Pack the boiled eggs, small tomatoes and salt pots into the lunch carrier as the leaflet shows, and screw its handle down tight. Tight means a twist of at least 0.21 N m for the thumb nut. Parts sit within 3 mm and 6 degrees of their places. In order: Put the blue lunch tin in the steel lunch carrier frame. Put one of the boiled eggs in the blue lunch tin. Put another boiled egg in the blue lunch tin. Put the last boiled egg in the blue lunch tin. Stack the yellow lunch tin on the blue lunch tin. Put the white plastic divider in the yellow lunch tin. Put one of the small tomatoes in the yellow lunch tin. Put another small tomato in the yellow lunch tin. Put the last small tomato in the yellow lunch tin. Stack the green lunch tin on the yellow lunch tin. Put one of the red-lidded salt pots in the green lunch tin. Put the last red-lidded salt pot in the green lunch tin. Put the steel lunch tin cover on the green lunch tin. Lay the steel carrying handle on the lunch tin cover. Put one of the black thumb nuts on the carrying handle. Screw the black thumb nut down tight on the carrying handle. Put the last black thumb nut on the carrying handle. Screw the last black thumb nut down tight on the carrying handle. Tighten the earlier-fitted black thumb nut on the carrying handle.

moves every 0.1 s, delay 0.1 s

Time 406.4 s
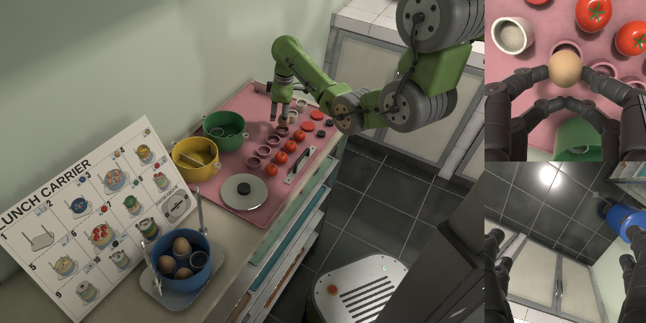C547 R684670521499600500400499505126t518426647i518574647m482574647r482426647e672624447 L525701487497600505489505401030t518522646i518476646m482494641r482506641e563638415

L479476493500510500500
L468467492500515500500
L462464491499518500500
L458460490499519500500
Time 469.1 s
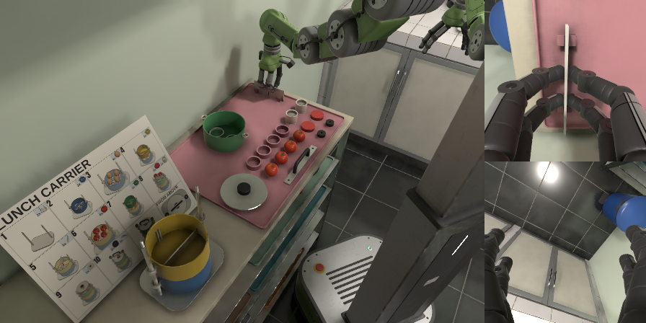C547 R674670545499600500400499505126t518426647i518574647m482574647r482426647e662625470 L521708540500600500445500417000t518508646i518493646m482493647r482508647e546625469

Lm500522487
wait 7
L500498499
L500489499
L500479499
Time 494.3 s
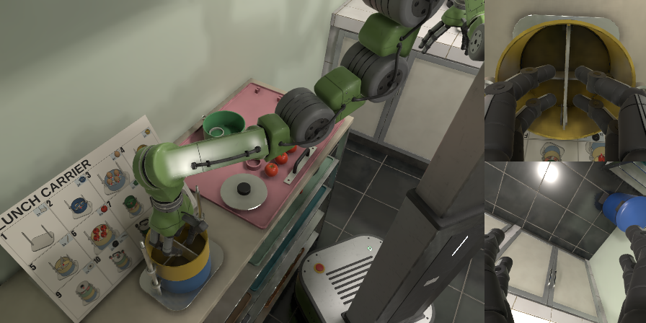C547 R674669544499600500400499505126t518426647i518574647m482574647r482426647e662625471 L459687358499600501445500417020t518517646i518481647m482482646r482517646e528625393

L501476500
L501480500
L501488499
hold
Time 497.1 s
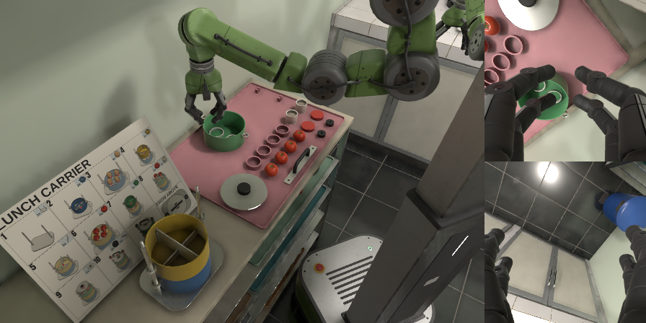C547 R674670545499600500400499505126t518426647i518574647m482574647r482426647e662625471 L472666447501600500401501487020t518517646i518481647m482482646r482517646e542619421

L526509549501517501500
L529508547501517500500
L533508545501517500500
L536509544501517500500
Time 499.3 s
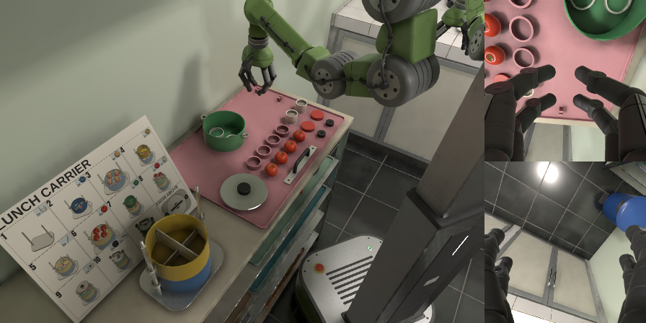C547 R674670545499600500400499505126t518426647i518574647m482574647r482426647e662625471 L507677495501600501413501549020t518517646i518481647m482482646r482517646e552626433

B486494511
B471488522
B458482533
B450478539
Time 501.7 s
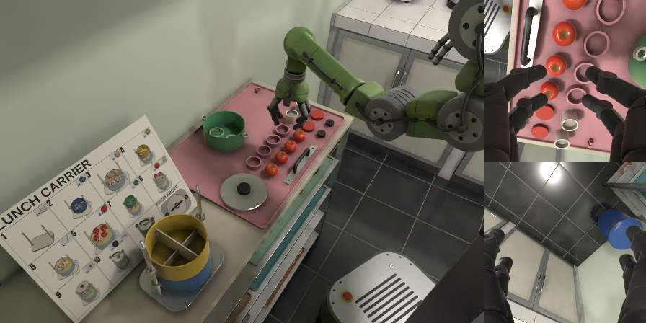C547 R677670529499600500401499488126t518426647i518574647m482574647r482426647e677625454 L532686464497600499405498533045t518531646i518470646m482469647r482530646e578629402

L527528535500499503500
L524523529500499502500
L519517522501500501500
L513512515501500501500
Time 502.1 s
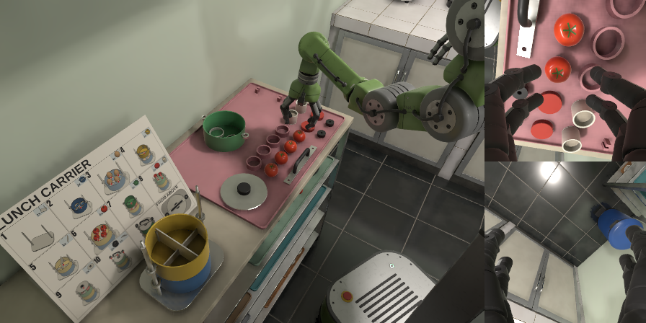C547 R676670529499600500401499488126t518426647i518574647m482574647r482426647e677625454 L543698479494600496405495532052t518534646i518466646m482466646r482533646e579632410

L508507508501500501500
hold
hold
hold
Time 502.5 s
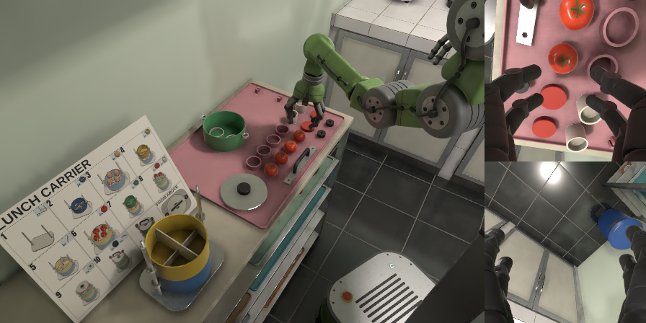C547 R677670529499600500401499488126t518426647i518574647m482574647r482426647e677625454 L545700482493600497405494532052t518534646i518466646m482466646r482533646e580633413

hold
L499508498
L499516497
L500521497
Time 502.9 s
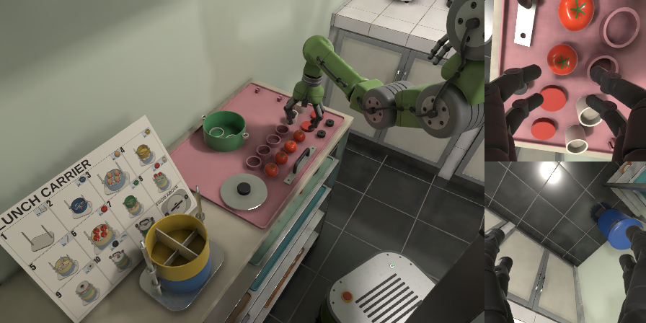C547 R677670529499600500401499488126t518426647i518574647m482574647r482426647e677625454 L545703482493600497405494532052t518534646i518466646m482466646r482533646e580633413

L501521499
L501517499
L501512498
L500505498
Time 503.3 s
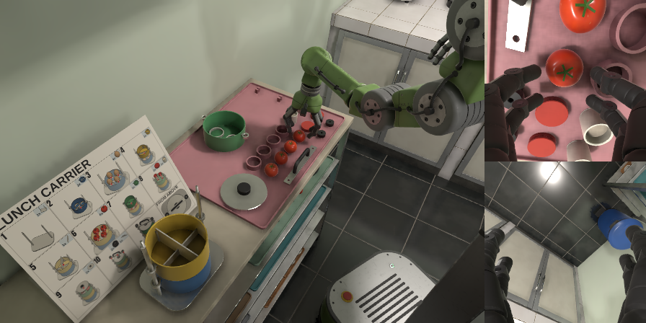C547 R677670529499600500401499488126t518426647i518574647m482574647r482426647e677625454 L545711482493600497405494532052t518534646i518466646m482466646r482533646e580635414

hold
hold
hold
L501500499
L501500500t500497500i500503500m500503500r500498500
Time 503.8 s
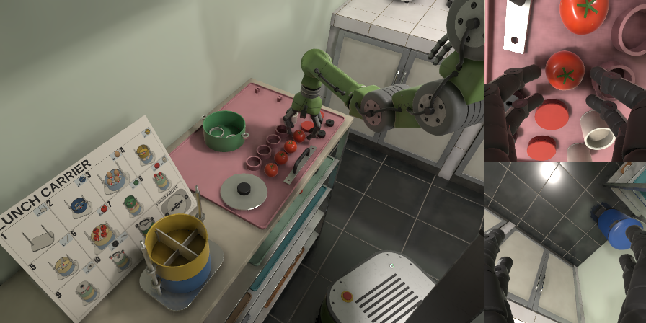C547 R677670529499600500401499488126t518426647i518574647m482574647r482426647e677625454 L545711481493600497405494532052t518534646i518466646m482466646r482533646e580635413

Lt500492500i500508500m500508500r500492500
Lt500488500i500512500m500512500r500488500
Lt500488500i500512500m500512500r500488500
Lt500491500i500504500m500512500r500488500
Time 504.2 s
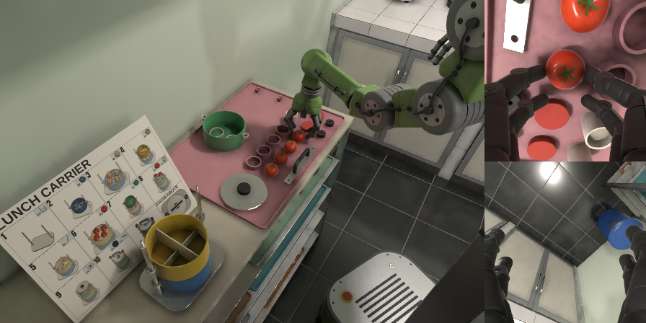C547 R677670529499600500401499488126t518426647i518574647m482574647r482426647e677625454 L545712482493600497405494532037t518526647i518473647m482475647r482525646e580635414

Lt500498499i500503499m500502500r500498500
Lt500494498i500511497m500505498r500495498
Lt500489496i500520494m500511495r500490495
Lt500485494i500524492m500516493r500485493
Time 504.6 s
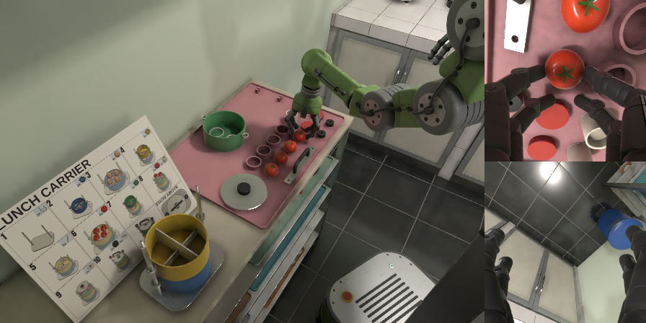C547 R677670529499600500401499488126t518426647i518574647m482574647r482426647e677625454 L545712482493600497405494532036t518525647i518473647m482482646r482518645e580635414

Lt500485495m500512495r500488495
Lt500483494i500524492m500508497r500492497
Lt500484495m500503499r500496499
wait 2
L500498499
L499488499
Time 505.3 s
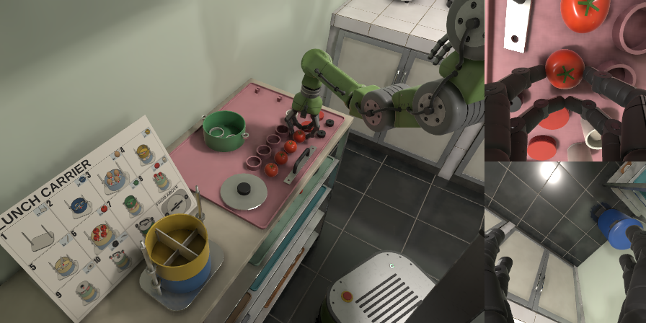C547 R677670529499600500401499488126t518426647i518574647m482574647r482426647e677625454 L545712482493600497405494532035t518524647i518474647m482494641r482507641e580635414

L499477499
L499474499501501500500
L500479498
L499488499
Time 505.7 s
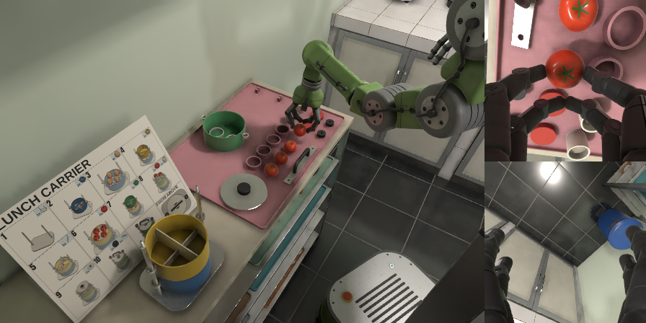C547 R677670529499600500401499488126t518426647i518574647m482574647r482426647e677625454 L545703482493600498406494533035t518524647i518474647m482494641r482507641e580634412

hold
hold
L500499499
L498498498500499500500
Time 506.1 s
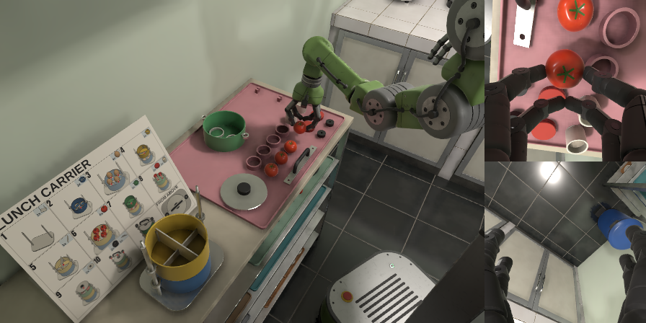C547 R677670529499600500401499488126t518426647i518574647m482574647r482426647e677625454 L545702482493600498406494533035t518524647i518474647m482494641r482507641e580633412

L487494495500494500500
L474489491500489500500
L462484487500485500500
L456482485499483500500
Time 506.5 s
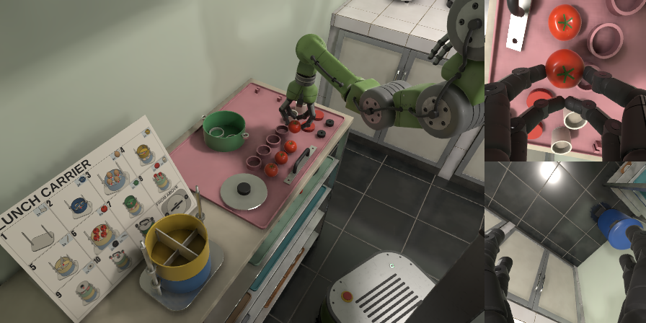C547 R677670529499600500401499488126t518426647i518574647m482574647r482426647e677625454 L538699479493600497403494523035t518524647i518474647m482494641r482507641e578633413

L453480484499481500500
L454479483500481500500
L455478481500481501500
L457478478500481501500
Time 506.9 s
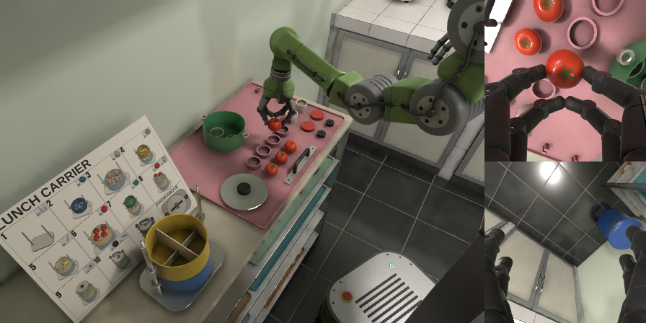C547 R676670529499600500401499488126t518426647i518574647m482574647r482426647e677625454 L519691473495600495400495496035t518524647i518474647m482494641r482507641e570629414

L459479476499481500500
L461481474499481500500
L463481472499481501500e480486497
L465481470500481501500
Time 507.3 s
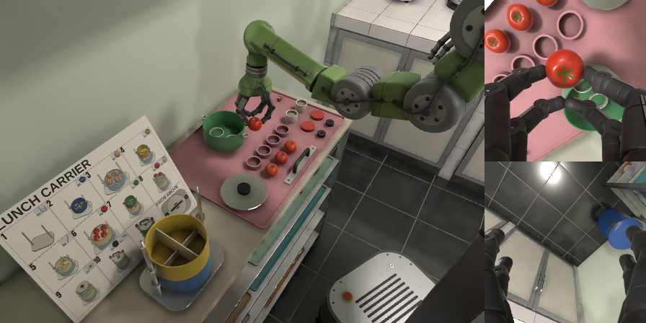C547 R676670529499600500401499488126t518426647i518574647m482574647r482426647e677625454 L502683463496600493405494469035t518524647i518474647m482494641r482507641e561625414

L467479468500481500500
L469480465500481500500
L471480462499481500500
L473480460499481500500
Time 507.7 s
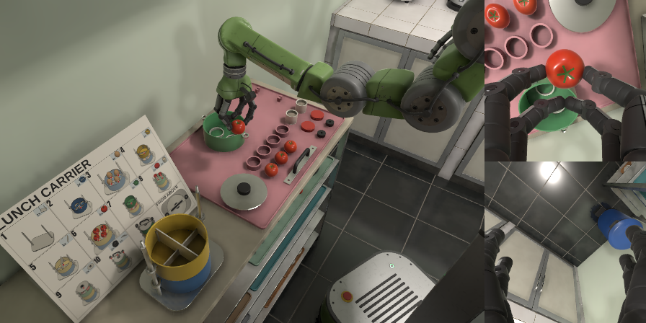C547 R676670529499600500401499488126t518426647i518574647m482574647r482426647e677625454 L488675449498600493417494444035t518524647i518474647m482494641r482507641e553620410

L474479459500482500500
L474479457500481501500
L475479456499481500500
L477480455499481500500
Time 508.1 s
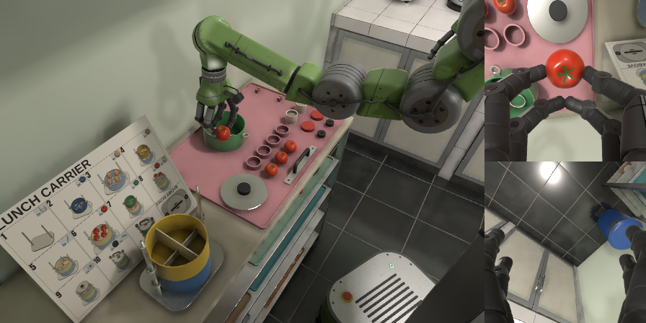C547 R676670529499600500401499488126t518426647i518574647m482574647r482426647e677625454 L477666432499600493435494424034t518524647i518474647m482494641r482507641e547616404

L479480455499482500500
L482480455499481500500
L485480454500481500500
L487481453500481500500
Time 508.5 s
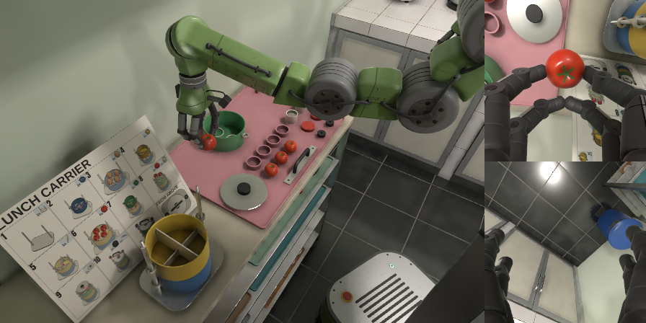C547 R676670529499600500401499488126t518426647i518574647m482574647r482426647e677625454 L468658414502600492458494409034t518524647i518474647m482494641r482507641e540611397

L490480452499481500500
L492479453499481500500
L495479452500482500500
L497479451500482500500e495483479
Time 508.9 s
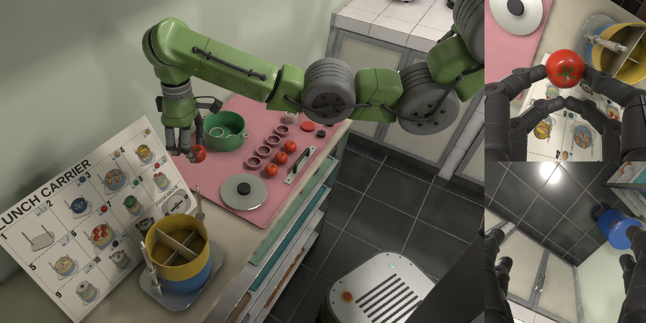C547 R676670529499600500401499488126t518426647i518574647m482574647r482426647e677625454 L464651394504600493484494401034t518524647i518474647m482494641r482507641e536606389

L499482452499481500500e497481479
L501487454499481500500e498486480
L502494458499481500500e499494482
L502501463500482500500
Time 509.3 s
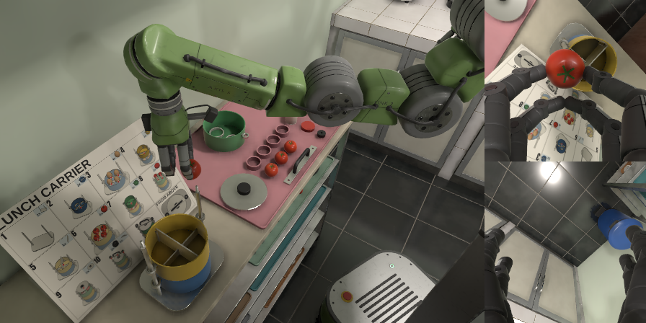C547 R676670529499600500401499488126t518426647i518574647m482574647r482426647e677625454 L464645374506600494511494401034t518524647i518474647m482494641r482507641e535600380

L503513467500486500500
L503523471499491500500
L503537478
L502545485
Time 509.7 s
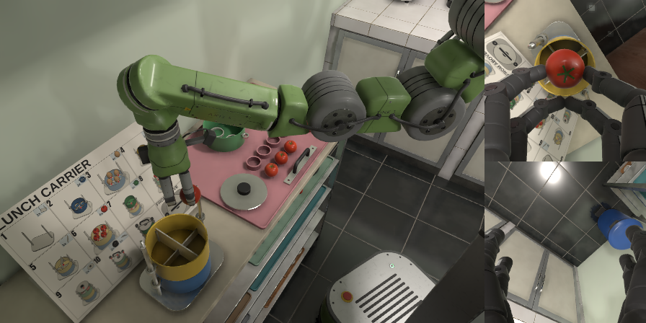C547 R676670529499600500401499488126t518426647i518574647m482574647r482426647e677625454 L464651361507600495529493404034t518524647i518474647m482494641r482507641e535603374

L502548492
L501543497
L502534500
L502524500
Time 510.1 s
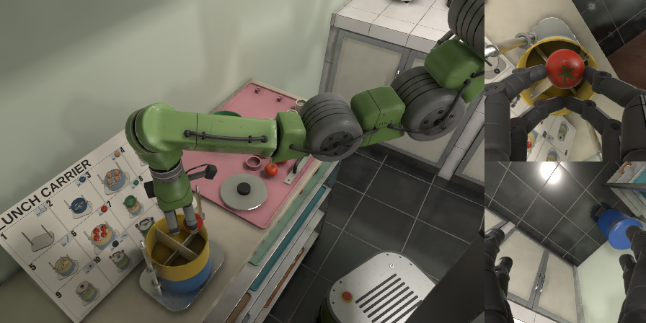C547 R676670529499600500401499488126t518426647i518574647m482574647r482426647e677625454 L464671358508600495529493405034t518524647i518474647m482494641r482507641e535614372

L502512500
hold
hold
hold
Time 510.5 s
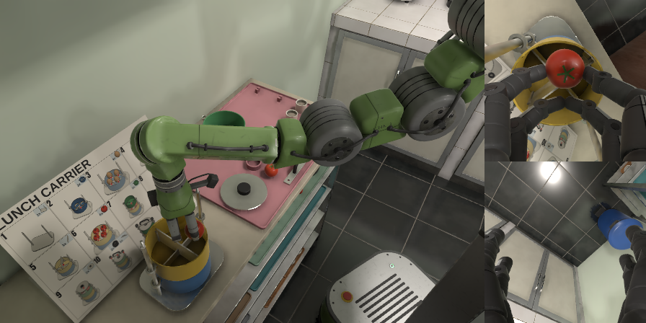C547 R676670529499600500401499488126t518426647i518574647m482574647r482426647e677625454 L464675358507600495529493404034t518524647i518474647m482494641r482507641e536617372

hold
L502499500
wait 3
L502501500t500488497i500519495m500499501r500501501
L501503500501500500500t500491498i500515496m500495502r500505502
L501505500t500492498i500512497m500493503r500507503
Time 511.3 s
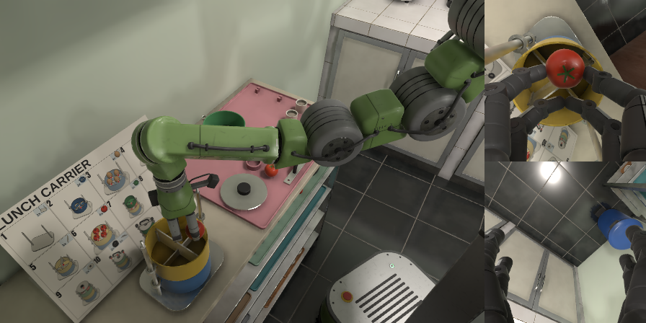C547 R676670529499600500401499488126t518426647i518574647m482574647r482426647e677625454 L465676358507600495529493404035t518525647i518474647m482493642r482507642e537617372

L500504500t500493498i500510498m500492503r500508503
L500504501500500501500t500494498i500508498m500493502r500507502
L500504501t500495499m500495502r500505502
L502505500i500507498m500496501r500504501
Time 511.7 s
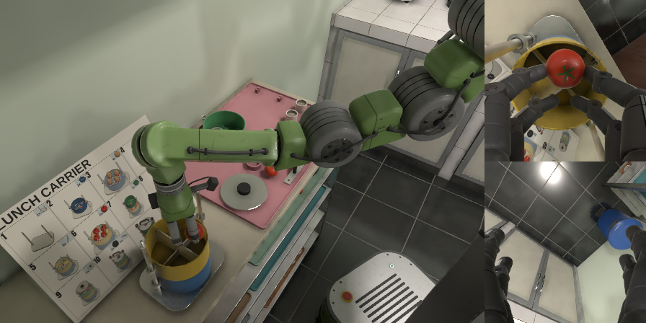C547 R676670529499600500401499488126t518426647i518574647m482574647r482426647e677625454 L464678359507600496529494404036t518525647i518473647m482485645r482515645e536618372

L502504500m500497501r500503501
L501504500t500495499i500506499
L500505501m500498500r500502500
L501505500t500496499i500506499
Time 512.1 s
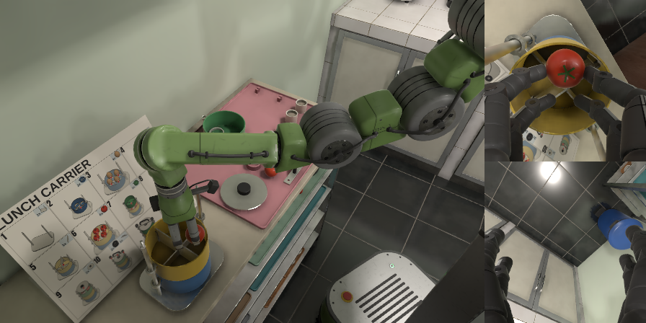C547 R676670529499600500401499488126t518426647i518574647m482574647r482426647e677625454 L464681359506600496529494404036t518525647i518473647m482481646r482519646e537619372

L501505500i500506499
L501504500
L501503500
L502502500501500500500
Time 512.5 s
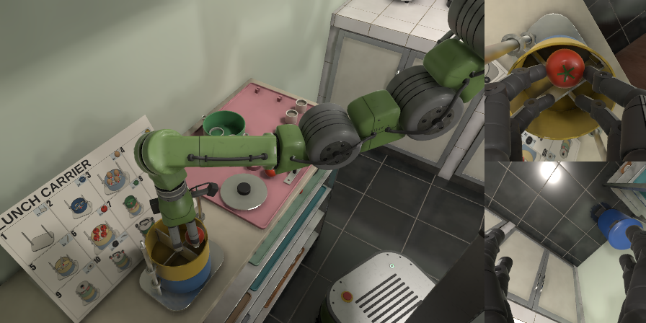C547 R676670529499600500401499488126t518426647i518574647m482574647r482426647e677625454 L464683359506600495529494404036t518525647i518473647m482480646r482520646e536620372

hold
hold
hold
L501501499i500505499r500501501
L500504498
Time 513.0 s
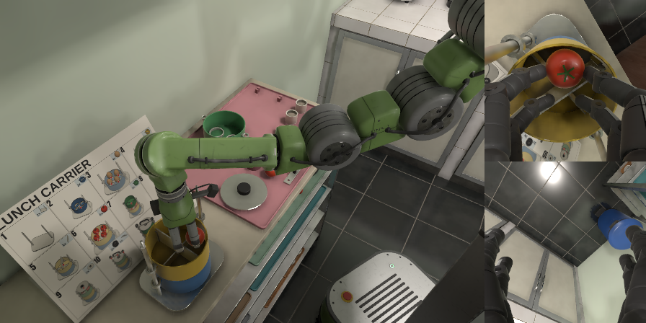C547 R676670529499600500401499488126t518426647i518574647m482574647r482426647e677625454 L464684359506600496529495404036t518525647i518473647m482480646r482520646e536620372

L500506498499501500500
L500507499
L500508500500500501500
L501509499
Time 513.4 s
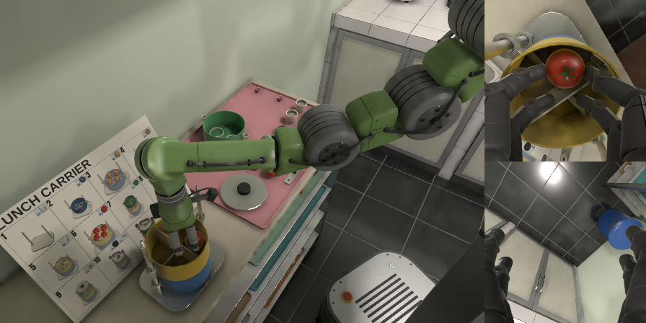C547 R676670529499600500401499488126t518426647i518574647m482574647r482426647e677625454 L463687359507600495528494404037t518525647i518473647m482480646r482521647e536620372

L502508499
L502505500
L502504500
L501503500
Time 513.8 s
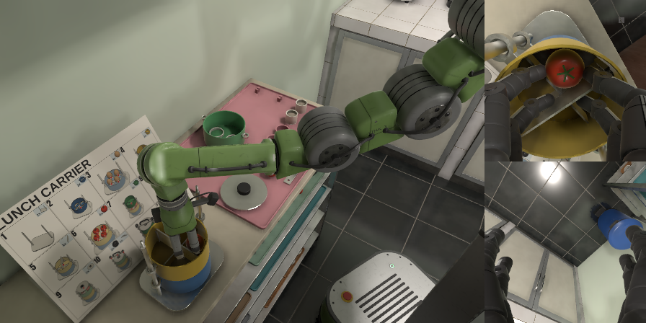C547 R676670529499600500401499488126t518426647i518574647m482574647r482426647e677625454 L463690359506600496529494404036t518525647i518473647m482480646r482521647e536621372

L501502499
L501502499
L501503499
L501503499
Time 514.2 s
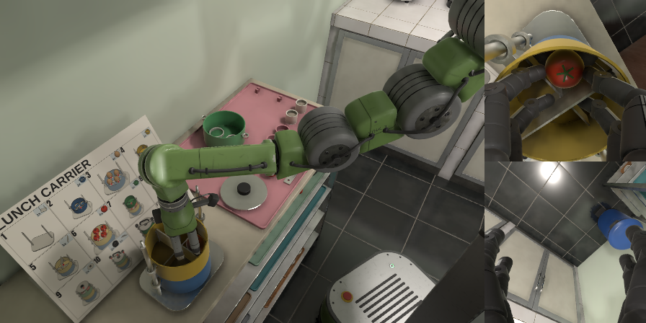C547 R676670529499600500401499488126t518426647i518574647m482574647r482426647e677625454 L464691359506600496529494404036t518525647i518472647m482480646r482521647e536622372

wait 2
L500501499t500499500i500503500
L500500499t500501500i500500501
Li500499500m500499500r500501500
L500499498t500502500i500498500m500498500r500502500
L500497498t500502500i500496500m500497500r500503500
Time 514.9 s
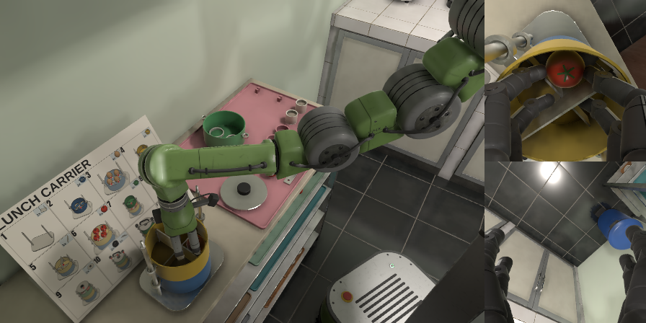C547 R676670529499600500401499488126t518426647i518574647m482574647r482426647e677625454 L464691359506600496529494404037t519525647i518473647m482480646r482521647e536622372

L500495499t500503500m500497500r500503500
L500492499t500503500i500497500
L501487500i500499500
L501482500t500502500i500501500
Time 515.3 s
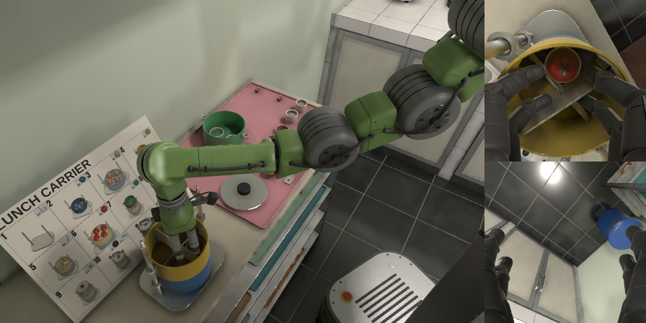C547 R676670529499600500401499488126t518426647i518574647m482574647r482426647e677625454 L463689359506600496529494404042t519527647i518469648m482477646r482524647e536621372

L501479500i500502500m500499500r500501500
L501476500t500499500i500503500m500497501r500502500
L501476500i500503499
L502479500r500502500
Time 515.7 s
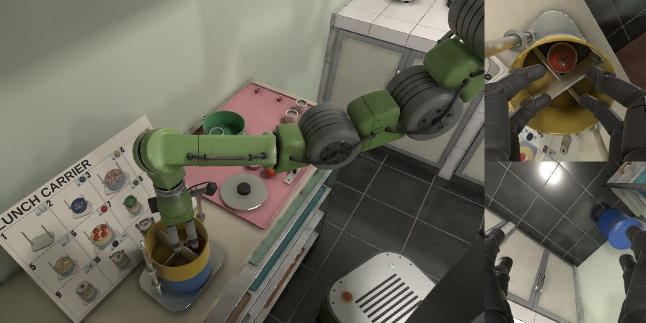C547 R676670529499600500401499488126t518426647i518574647m482574647r482426647e677625454 L463680359506600496528494404041t519528647i518471648m482475646r482526647e536619372

L502483499
L502490499t500499500m500499500
hold
hold
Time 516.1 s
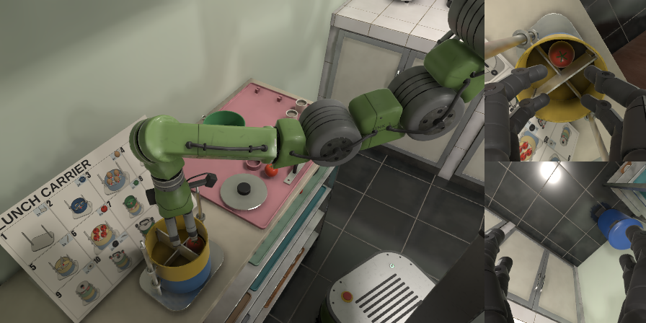C547 R676670529499600500401499488126t518426647i518574647m482574647r482426647e677625454 L463675359506600496528494404038t519527647i518473647m482474647r482527647e536617372

hold
L502509500500497497500t500499500i500501500m500501500r500499500
L502518500500495494500
L502522500500495494500
L501519500499496496500
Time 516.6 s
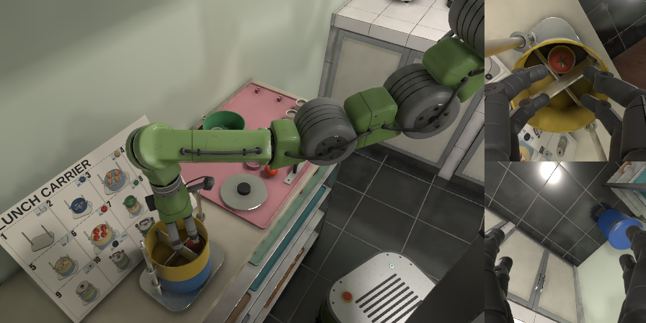C547 R676670529499600500401499488126t518426647i518574647m482574647r482426647e677625454 L464680359512599496532493406037t519526647i518474647m482474647r482526647e533616372

L502517500
L502513500
L503511500
L502509500
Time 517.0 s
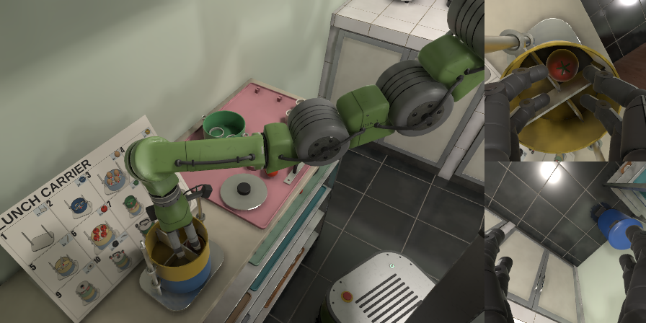C547 R676670529499600500401499488126t518426647i518574647m482574647r482426647e677625454 L464687359515599496535491407036t519526647i518474647m482474647r482526647e531616372

L502506499
hold
hold
hold
L500501501501498497500
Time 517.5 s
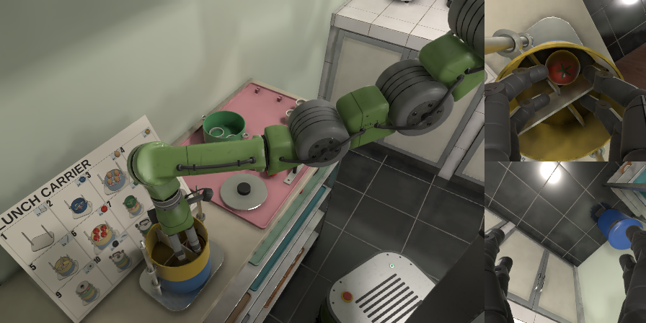C547 R676670529499600500401499488126t518426647i518574647m482574647r482426647e677625454 L464689359514599496535491407036t519526647i518474647m482474647r482526647e531617372

L499503502502496495500
L498502501502496496500
L500503500
L501503499
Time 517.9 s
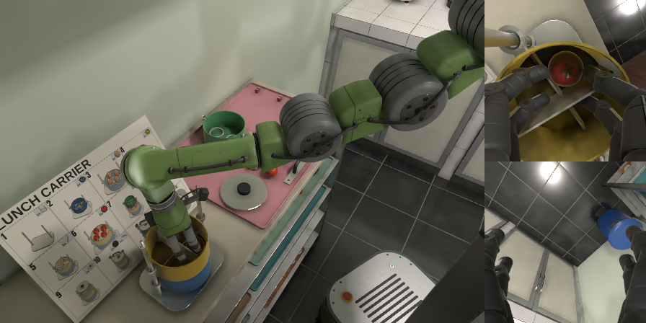C547 R676670529499600500401499488126t518426647i518574647m482574647r482426647e677625454 L463691359520598498538491408036t519526647i518474647m482474647r482526647e526613371

hold
L502500500
hold
L501500500
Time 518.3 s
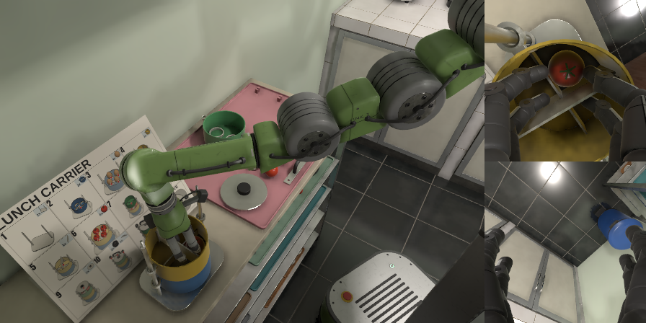C547 R676670529499600500401499488126t518426647i518574647m482574647r482426647e677625454 L463691359520598499538491408036t519526647i518474646m482474647r482526647e525612371

hold
hold
L502500499
Lt500496500i500502501m500503500r500497500
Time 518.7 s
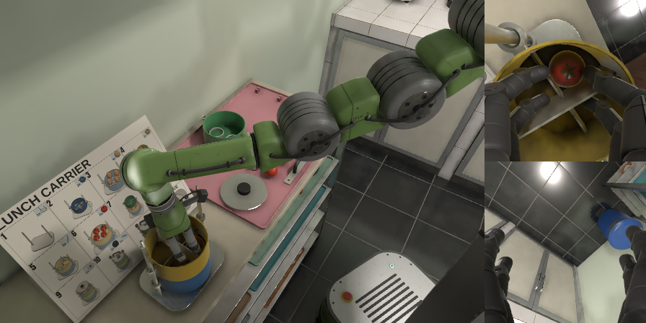C547 R676670529499600500401499488126t518426647i518574647m482574647r482426647e677625454 L463692359520598499538491408035t519526647i518475646m482474647r482526647e525612371

Lt500497499i500502500m500503499r500497499
L502500499t500495499i500505499m500506499r500494499
Lt500496499i500506499m500505499r500495499
Lm500504499r500496499
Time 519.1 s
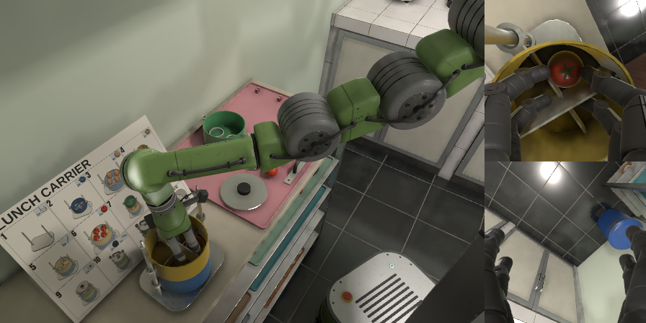C547 R676670529499600500401499488126t518426647i518574647m482574647r482426647e677625454 L463692359520598499538491408030t519523646i518476646m482478646r482522646e525613370

Lt500497499i500505499m500503499r500497499
hold
hold
hold
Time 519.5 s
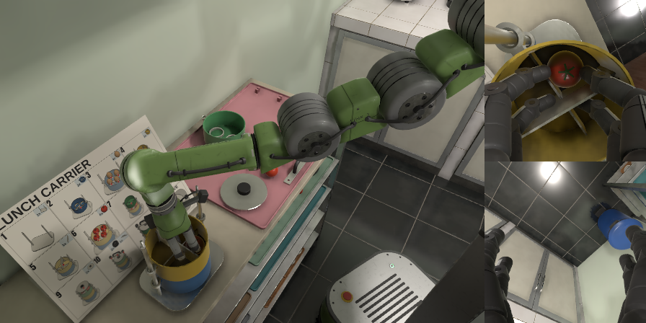C547 R676670529499600500401499488126t518426647i518574647m482574647r482426647e677625454 L463692359520598499538491408029t519522646i518477646m482482645r482519645e525613370

hold
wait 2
L501499499
L501498499
L502497499
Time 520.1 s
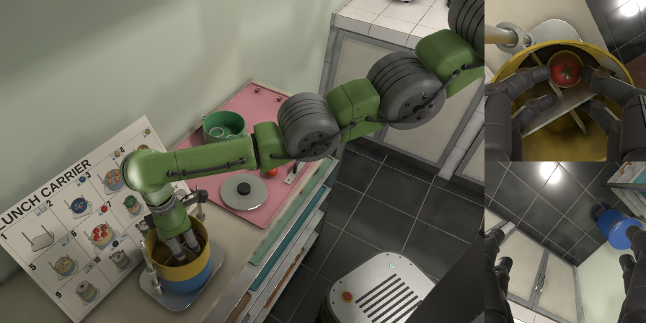C547 R676670529499600500401499488126t518426647i518574647m482574647r482426647e677625454 L463692359520598499538491408029t519522646i518477646m482482645r482519645e525613370

L503497498
L504498498t500497499
L503499498m500501500
Lr500499500
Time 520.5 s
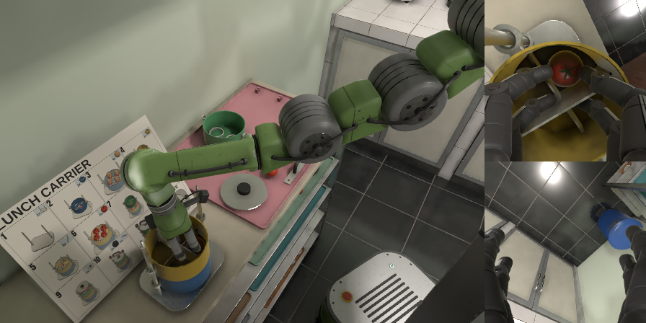C547 R676670529499600500401499488126t518426647i518574647m482574647r482426647e677625454 L464691359520598499538491408026t519521646i518479646m482482645r482519645e526613370

L502500499t500498500
hold
Li500504499
Li500503500
Lt500499500i500501500
Lt500501500i500499500m500499500r500501500
Lt500502500m500498500r500502500
Li500498500
hold
